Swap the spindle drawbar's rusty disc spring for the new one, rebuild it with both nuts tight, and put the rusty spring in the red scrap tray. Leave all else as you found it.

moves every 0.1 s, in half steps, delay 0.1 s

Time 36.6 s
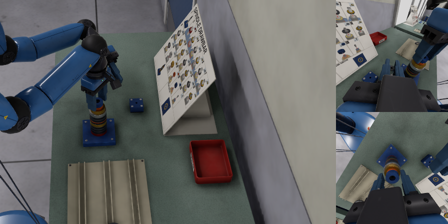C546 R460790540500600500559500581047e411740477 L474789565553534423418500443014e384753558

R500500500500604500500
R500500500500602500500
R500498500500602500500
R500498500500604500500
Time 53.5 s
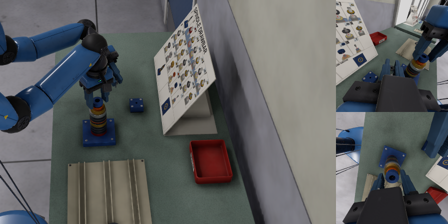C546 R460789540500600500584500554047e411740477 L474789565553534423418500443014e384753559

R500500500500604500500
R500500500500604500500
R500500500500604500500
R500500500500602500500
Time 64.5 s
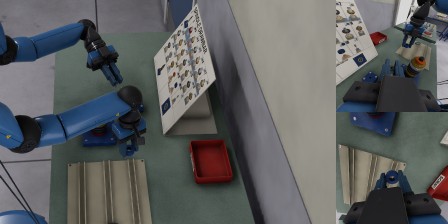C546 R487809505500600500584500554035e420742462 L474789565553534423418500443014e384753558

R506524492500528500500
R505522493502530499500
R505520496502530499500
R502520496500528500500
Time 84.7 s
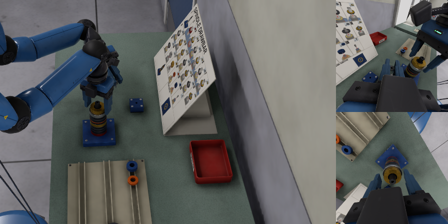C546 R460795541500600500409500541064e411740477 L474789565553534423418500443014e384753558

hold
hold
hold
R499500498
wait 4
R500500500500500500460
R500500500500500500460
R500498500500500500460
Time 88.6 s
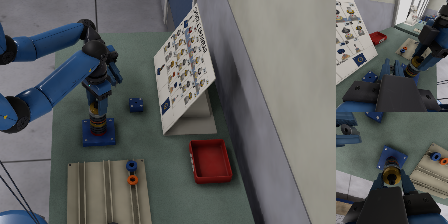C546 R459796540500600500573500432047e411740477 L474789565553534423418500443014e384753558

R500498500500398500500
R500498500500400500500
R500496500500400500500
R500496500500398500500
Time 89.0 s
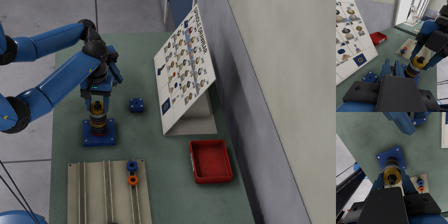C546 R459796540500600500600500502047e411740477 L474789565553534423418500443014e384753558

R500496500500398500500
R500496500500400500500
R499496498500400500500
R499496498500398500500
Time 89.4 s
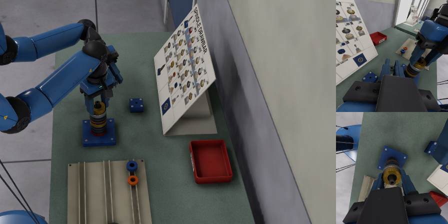C546 R460796540500600500570500572047e411740477 L474789565553534423418500443014e384753559

R499496498500398500500
R499496498500400500500
R499496498500400500500
R499496498500400500500
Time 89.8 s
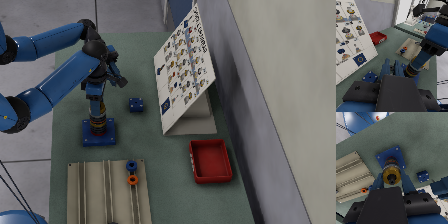C546 R460796540500600500500500600047e411740477 L474789565553534423418500443014e384753559

R499494498500404500500
R499494498500426500500
R499494498500452500500
R499494498500476500500
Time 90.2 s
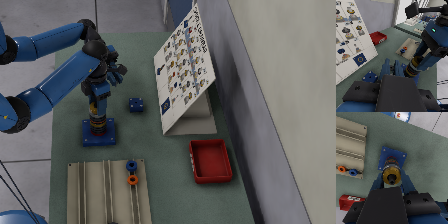C546 R460796541500600500441500581047e411740477 L474789565553534422418500443014e384753559

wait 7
R499494498500500500514
R499494498500500500512
hold
hold
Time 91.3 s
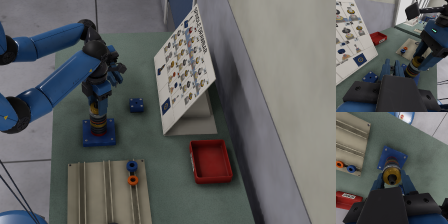C546 R460796541500600500436500577047e411740477 L474789565553534422418500443014e384753558

hold
hold
R500502500498502501500
R500502500498514501500
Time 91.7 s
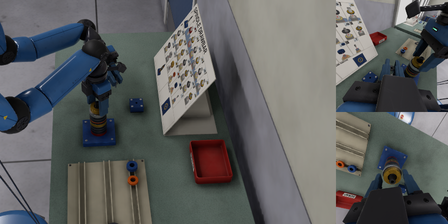C546 R460795540500600500436500577059e411740477 L474789565553534423418500443014e384753558

R500500500500532500500
R500498500500562500500
R500498500500588500500
R500500500500600500500
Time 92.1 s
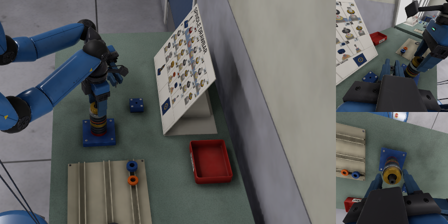C546 R460795541500600500459500591059e411740477 L474789565553534423418500443014e384753559

R499500498500602500500
R499500498500604500500
R500500500500604500500
R500500500500604500500
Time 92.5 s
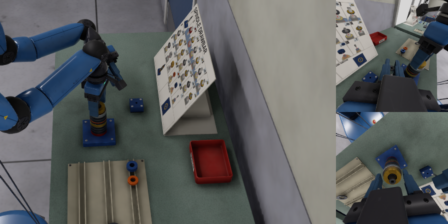C546 R460795540499600500534500594059e411740477 L474789565553534423418500443014e384753558

R498498501500602500500
R497500500500602500500
R499500498500604500500
R500500500498604501500
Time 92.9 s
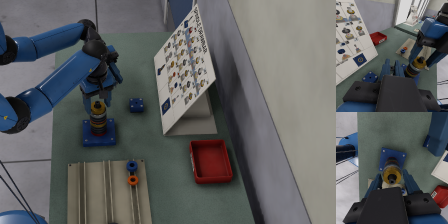C546 R459795540500600501591500542059e411740477 L474789565553534423418500443014e384753559

R500500500498604501500
R500500500500604500500
R500500500500602500500
R500498500500602500500
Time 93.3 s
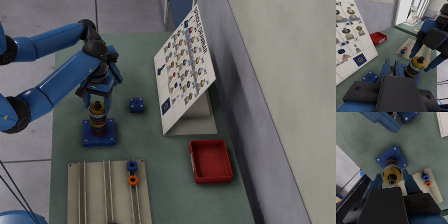C546 R459795540500600500593500464059e411740477 L474789565553534423418500443014e384753558

R500498500500604500500
R500500500500604500500
R500500500500604500500
R500498500500604500500
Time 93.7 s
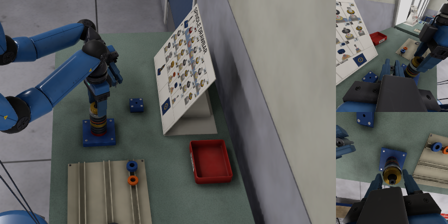C546 R459795540500600500540500408059e411740477 L474789565553534423418500443014e384753558

R500498500500602500500
R500500500500602500500
R500500500500604500500
R500500500500604500500
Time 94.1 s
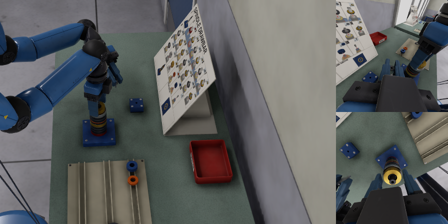C546 R459795541500600500463500407059e411740477 L474789565553534423418500443014e384753558

R499500498500604500500
R499500498500602500500
R500498500500602500500
R500498500500604500500
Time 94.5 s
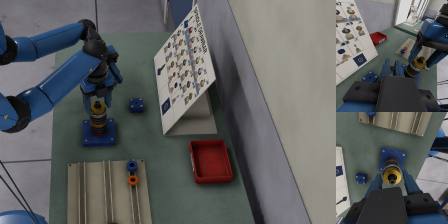C546 R459795541500600500412500452059e411740477 L474789565553534423418500443014e384753558

R500500500500600500500
R500500500500578500500
R500500500500550500500
R499500498499524498500
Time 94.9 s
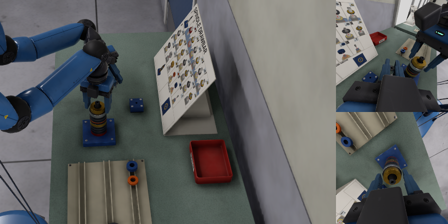C546 R460795541500600500405500531059e411740477 L474789565553534423418500443014e384753558

hold
R500498500500500500500
R500498500500500500460
R500500500500500500460
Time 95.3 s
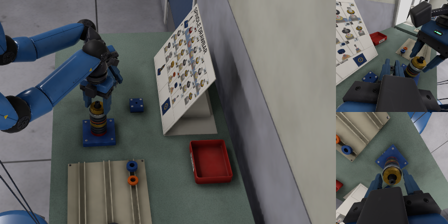C546 R460795541500600499409500541059e411740477 L474789565553534423418500443014e384753558

R500500500500500500460
R500500500500500500460
R500498500500500500490
R500498500500500500490
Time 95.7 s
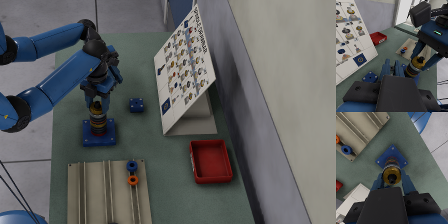C546 R460795541500600499409500541047e411740477 L474789565553534423418500443014e384753558

R500498500500498500490
R500498500500486500500
R500498500500468500500
R500498500500440500500
R500500497500412500500
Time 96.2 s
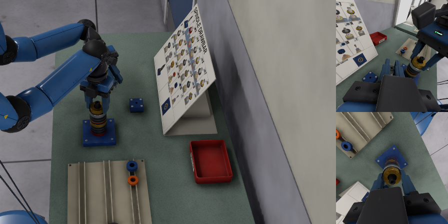C546 R460795541500600499405500530047e411740477 L474789565553534423418500443014e384753558

R500498497500400500500
R502498499500396500500
R502498499500396500500
R502498499500398500500
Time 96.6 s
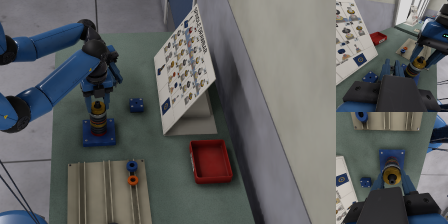C546 R459795541501600500409500459047e411740477 L474789565553534423418500443014e384753559

R502498499500396500500
R502496499500396500500
R502496499500398500500
R502496499500398500500
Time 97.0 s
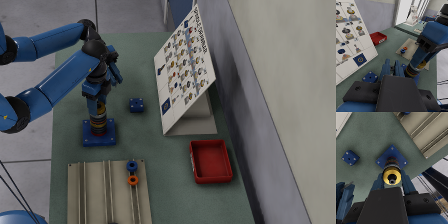C546 R459795541501600500456500410047e411740477 L474789565553534423418500443014e384753559

R502496499500396500500
R500496500500396500500
R500496500500396500500
R500496500500396500500
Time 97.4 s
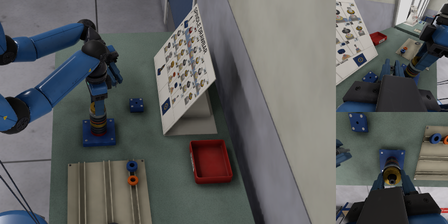C546 R459795540500600501542500409047e411740477 L474789565553534423418500443014e384753558

R500496500500396500500
R500494500500398500500
R500494500500398500500
R500494500500396500500
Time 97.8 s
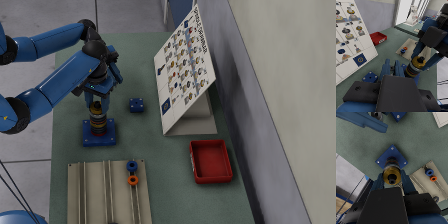C546 R459795540500600501594500466047e411740476 L474789565553534423418500443014e384753558

R500494500500396500500
R500494500500396500500
R500494500500396500500
R500494500500396500500
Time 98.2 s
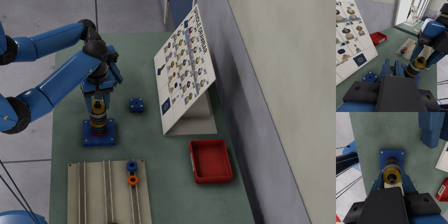C546 R459795540499600500590500544047e411740477 L474789565553534423418500443014e384753558

R500494500500396500500
R500494500500396500500
R500494500500398500500
R500494500500398500500
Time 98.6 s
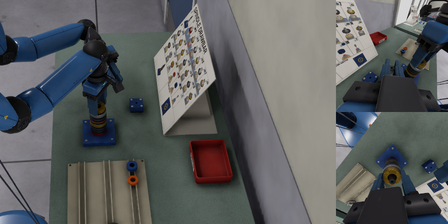C546 R460795540499600500541500591047e411740477 L474789565553534423418500443014e384753558

R500494500500396500500
R500494500500398500500
R500494500500422500500
R499494498500450500500
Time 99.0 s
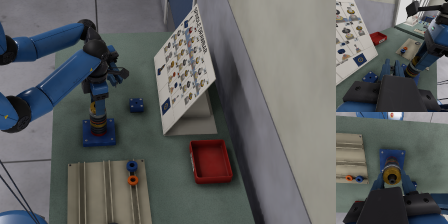C546 R460795541500600499464500593047e411740477 L474789565553534423418500443014e384753558

R499494498500476500500
R499494498500492500500
hold
hold
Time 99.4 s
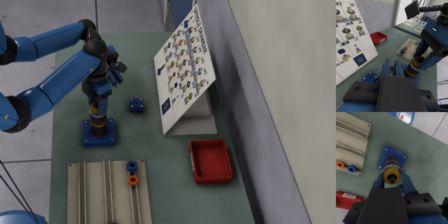C546 R460795541500600499436500577047e411740477 L474789565553534423418500443014e384753559

R499494498500500500514
R499494498500500500512
hold
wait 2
R499500498
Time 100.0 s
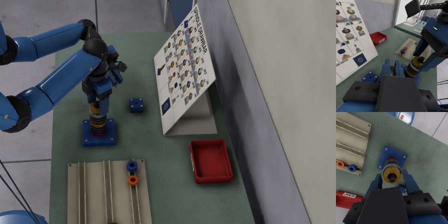C546 R460794541500600500436500577059e411740477 L474789565553534422418500443014e384753559

R500500500500508500500
R500500500500522500500
R500502500500546500500
R499500498500576500500
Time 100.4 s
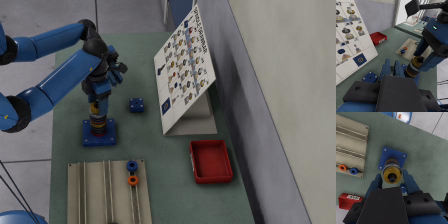C546 R460794541500600500446500584059e411740477 L474789565553534423418500443014e384753558

R499500498500596500500
R499500498500602500500
R499500498500604500500
R500500500500604500500
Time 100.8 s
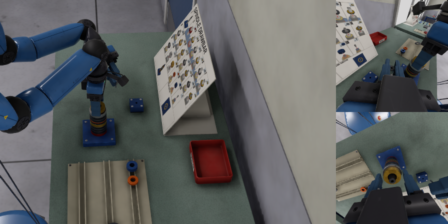C546 R460795540500600500505500600059e411740477 L474789565553534423418500443014e384753559

R500500500500602500500
R500500500500602500500
R500500500500604500500
R500500500500604500500
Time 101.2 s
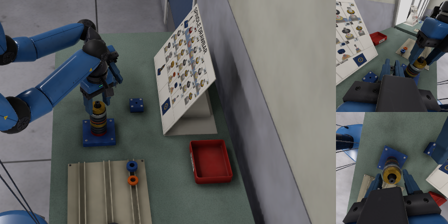C546 R460795540500600500581500559059e411740477 L474789565553534423418500443014e384753559

R500500500500604500500
R499500498500602500500
R500500500500602500500
R500500500500604500500
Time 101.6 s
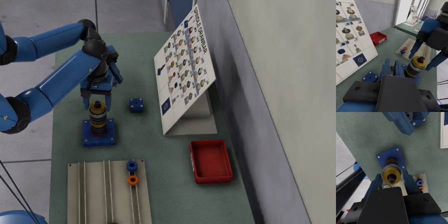C546 R459795540500600500599500484059e411740477 L474789565553534423418500443014e384753558

R500498500500604500500
R498498501500604500500
R498500501500602500500
R499500498500602500500
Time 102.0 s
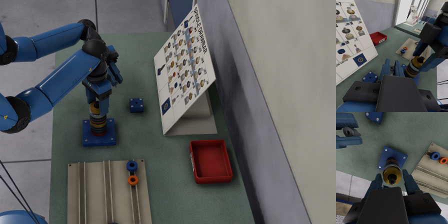C546 R459795540500600500557500418059e411740477 L474789565553534423418500443014e384753558

R500500500500604500500
R500500500500604500500
R500498500502602499500
R502498499502604499500
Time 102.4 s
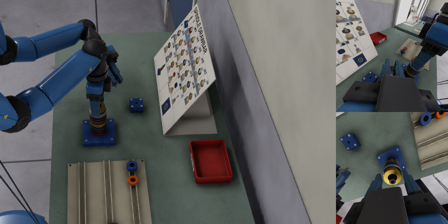C546 R459795541500600500482500402059e411740477 L474789565553534423418500443014e384753558

R499500498501604502500
R499500498501604502500
R500500500500604500500
R500500500500602500500
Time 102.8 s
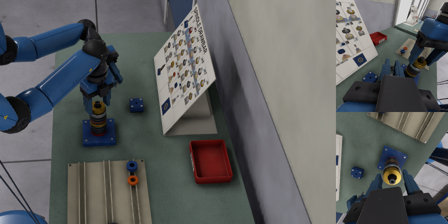C546 R459795541500600500417500444059e411740477 L474789565553534423418500443014e384753558

R500500500500602500500
R499500498500604500500
R499498498500592500500
R499498498500564500500
